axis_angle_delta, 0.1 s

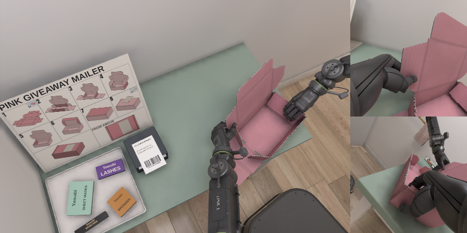R 458 -104 815, -2 20 -98, -8 98 20, 29, tips 13 21 103, 16 63 105, 3 63 104, -11 64 101, -23 63 92. L 546 139 878, 8 -86 -50, -100 -7 -5, 0, tips 23 -41 102, 19 -49 107, 4 -45 104, -10 -34 99, -23 -40 92. Base. Camera 372 501 1738, 34 -24 -91, -58 -81 0

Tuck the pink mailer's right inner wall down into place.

right position: 0.0 0.0 0.0; rotation: -0.48 0.87 -0.10 0.1; gripper: 3.0; thumb: 0.0 -0.1 0.0; index: 0.0 -0.1 0.0; middle: 0.0 0.0 0.0; ring: 0.0 0.0 0.0; little: 0.0 0.1 0.0
left position: -0.2 -0.1 -0.8; rotation: 0.27 0.96 0.08 0.8; thumb: -0.4 -3.0 -2.2; index: -0.4 2.9 -1.4; middle: 0.0 1.0 -0.5; ring: 0.0 0.0 0.0; little: 0.0 -0.1 0.0
base: 0.0 0.0 0.0
